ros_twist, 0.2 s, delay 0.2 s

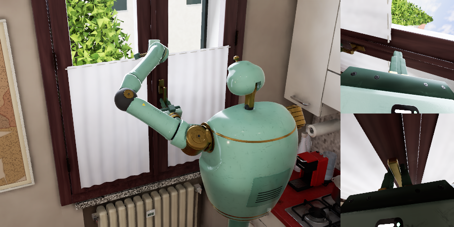R 600 117 1551, 93 -1 38, 1 100 0, 18. L 544 211 1850, 94 -21 -27, 25 -13 96, 0. Camera -1184 897 2423, 82 -37 -44, -41 -91 0

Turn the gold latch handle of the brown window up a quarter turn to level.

right_twist: {linear: {x: 0.002, y: -0.017, z: -0.002}, angular: {x: -0.27, y: 0.03, z: 0.03}}
right_gripper: {position: 0.000}
left_twist: {linear: {x: -0.001, y: 0.002, z: 0.000}, angular: {x: 0.00, y: 0.00, z: 0.00}}
left_gripper: {position: 0.000}
